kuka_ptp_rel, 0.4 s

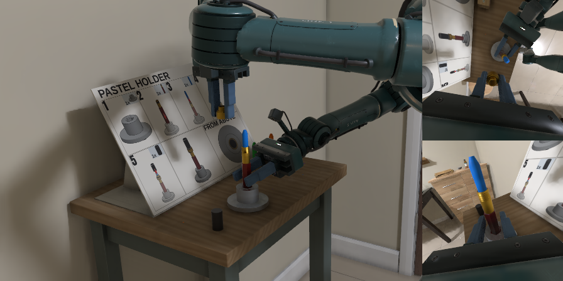R joints 36 39 -71 107 -147 10 14, 454 22 65, 48 84 -26, 87 -50 0, 32. L joints 97 18 -89 84 -84 93 -38, 488 38 213, 0 0 -100, -97 25 0, 25. Torso joints 388. Base. Camera 29 966 484, 44 -84 -31, -89 -45 -6

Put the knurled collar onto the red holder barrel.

R: PTP_REL {A1 0.04, A2 0.04, A3 0.04, A4 0.12, A5 0.03, A6 0.10, A7 0.04}
L: PTP_REL {A1 0.86, A2 -0.14, A3 -1.58, A4 2.74, A5 0.95, A6 -1.51, A7 18.99}
L: GRIP(22.6)
